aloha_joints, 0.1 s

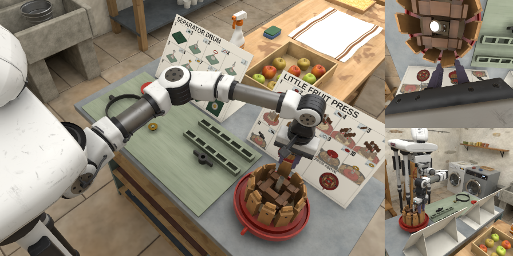R joints -4 100 88 75 81 94 92, 744 -338 176, 0 0 -100, -28 96 -1, 29. Torso joints 683. Base. Camera 157 -489 931, 48 45 -75, 70 -71 2
[-0.075, 1.741, 1.533, 1.312, 1.417, 1.644, 1.607, 0.26, 0.683, 0.000, 0.000, 0.000]

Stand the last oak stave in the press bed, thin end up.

[-0.075, 1.734, 1.538, 1.315, 1.421, 1.638, 1.605, 0.00, 0.683, 0.000, 0.000, 0.000]
